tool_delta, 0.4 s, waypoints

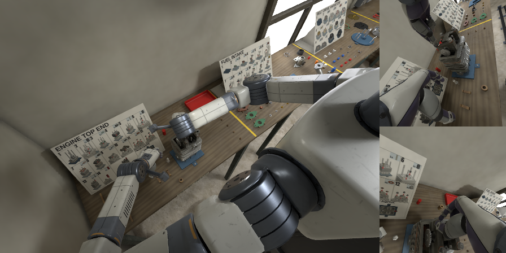R -55 723 441, -1 100 0, -11 0 99, 0, tips 22 38 123, 17 57 125, 7 45 63, -10 43 56, -22 41 51. L -152 781 296, 0 100 0, -22 0 -98, 81, tips 15 2 124, 24 -95 125, 6 -95 125, -10 -40 66, -22 -39 59. Base. Camera 950, 0 84 54, 100 0 0

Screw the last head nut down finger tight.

R499499501500499500501t499498500i500502500m500499501r501499501l501499501 L500500500501500501501t500500500m500500500r500500499l500500499 B500500500
